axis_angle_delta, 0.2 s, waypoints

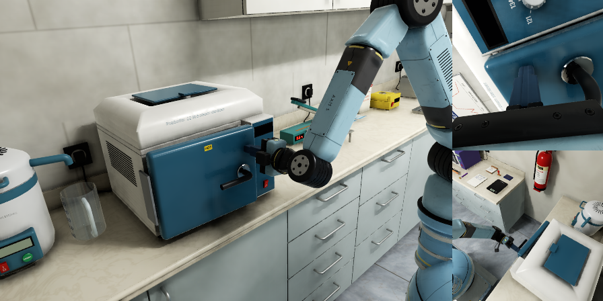R 560 471 226, 100 -3 -4, -3 15 -99, 0. Camera -88 1032 567, 75 -55 -37, -61 -79 -8

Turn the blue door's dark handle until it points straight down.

position: 1.5 -0.2 0.0; rotation: -0.96 -0.22 0.19 6.7; gripper: 0.0
